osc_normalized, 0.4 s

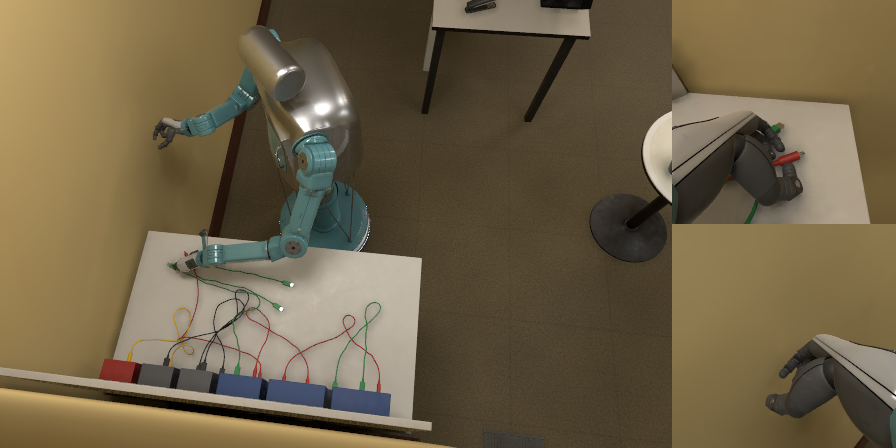R 519 -204 191, 81 14 -57, 17 -98 0, 17, tips 15 25 125, 15 70 125, 6 43 74. L 585 186 -3, 10 -55 -83, -98 -18 0, 11, tips 18 -28 106, 18 -65 108, 6 -44 75. Base. Camera 234 989 1781, -11 -37 -92, -92 39 -4

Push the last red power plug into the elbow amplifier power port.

[0.000, 0.000, 0.000, 0.000, 0.000, 0.000, 0.65, 0.000, 0.000, 0.000, 0.000, 0.000, 0.000, 0.000, 0.000, 0.000, 0.000, 0.000, 0.000, 0.000, 0.000, 0.000, 0.91, -0.001, -0.033, -0.002, 0.001, 0.032, -0.001, 0.000, 0.000, 0.000, 0.000, 0.000, 0.000]
